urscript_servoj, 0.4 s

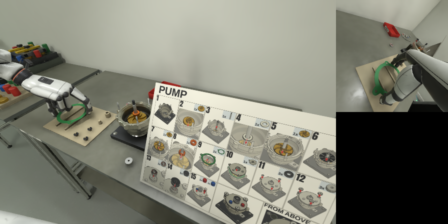R joints -44 49 77 -61 90 106, 583 329 905, 0 -1 -100, 29 -96 1, 125, tips 21 -7 176, 34 140 177, 9 140 178, -14 59 80, -31 59 72. Torso joints 586. Camera 136 -216 1321, 76 17 -63, 18 -98 -5
servoj([-0.7737, 0.8559, 1.3514, -1.0605, 1.5779, 1.8503])
rq_move(21)
set_thumb([0.021, -0.007, 0.176])
set_index([0.034, 0.140, 0.177])
set_middle([0.009, 0.140, 0.178])
set_ring([-0.014, 0.059, 0.080])
set_little([-0.031, 0.059, 0.072])
set_torso([0.586])

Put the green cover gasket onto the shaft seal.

servoj([-0.7743, 0.8517, 1.3512, -1.0618, 1.5835, 1.8457])
rq_move(48)
set_thumb([0.022, 0.005, 0.178])
set_index([0.034, 0.133, 0.179])
set_middle([0.009, 0.136, 0.178])
set_ring([-0.014, 0.061, 0.079])
set_little([-0.030, 0.059, 0.072])
